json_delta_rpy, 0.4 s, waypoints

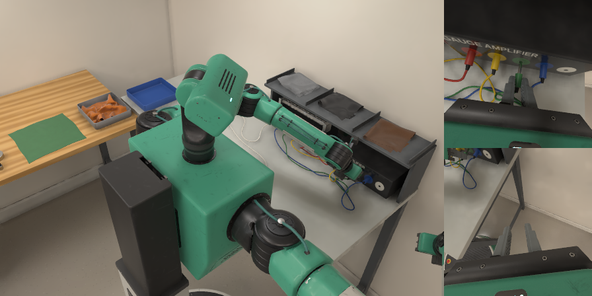R 496 -441 1009, 48 33 -81, 55 -83 -1, 26. L 688 -73 891, 59 0 -81, 0 -100 0, 12. Base. Camera -343 -571 1891, 49 59 -64, 77 -64 0

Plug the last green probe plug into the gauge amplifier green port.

{"left": {"position": {"x": 5.0, "y": -0.1, "z": -0.2}, "rotation": {"roll": 0.0, "pitch": -0.1, "yaw": 0.1}, "grip": 0.00}}
